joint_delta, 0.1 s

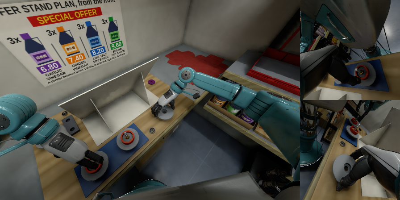R joints 64 40 -68 87 99 -72 -66, 454 -144 43, 0 0 -100, -23 97 0, 94, tips 15 -10 124, 22 100 126, 4 98 125. L joints 33 50 -26 139 99 -97 -45, 249 179 139, 2 3 -100, 45 89 4, 68, tips 15 -5 124, 21 -88 125, 4 -88 125. Torso joints 354. Base. Camera 130 -13 527, 65 -11 -75, -16 -99 0

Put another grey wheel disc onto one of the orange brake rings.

R511505506513505489513485t500514503i499491502m500495500 L500500500500500500500501t500501500i500500500m500500500
